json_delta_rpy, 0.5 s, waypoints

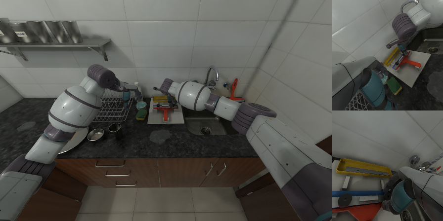R 887 -54 74, -1 -2 -100, 86 -51 0, 25, tips 21 35 154, 34 78 155, 9 81 154. L 727 208 214, 0 0 -100, -91 41 0, 86, tips 21 -5 153, 30 -111 155, 6 -112 154. Base. Head 0 42. Camera 181 1 644, 74 0 -67, 0 -100 0

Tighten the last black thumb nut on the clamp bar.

{"right": {"position": {"x": -1.4, "y": -2.9, "z": 1.7}, "rotation": {"roll": 1.0, "pitch": -0.5, "yaw": 50.6}, "grip": 0.22, "thumb": {"thumb_x": 0.7, "thumb_y": 2.9, "thumb_z": 0.0}, "index": {"index_x": 0.0, "index_y": 2.0, "index_z": 0.0}, "middle": {"middle_x": 0.0, "middle_y": 0.1, "middle_z": 0.1}}, "left": {"position": {"x": -0.2, "y": -1.1, "z": 0.6}, "rotation": {"roll": 0.1, "pitch": 0.0, "yaw": 0.0}, "grip": 0.73, "thumb": {"thumb_x": 0.0, "thumb_y": 0.4, "thumb_z": 0.0}, "index": {"index_x": 0.0, "index_y": -0.2, "index_z": 0.0}, "middle": {"middle_x": 0.0, "middle_y": -0.2, "middle_z": 0.0}}, "base": {"forward": 0.0, "left": -0.1, "turn_left": 0.0}}
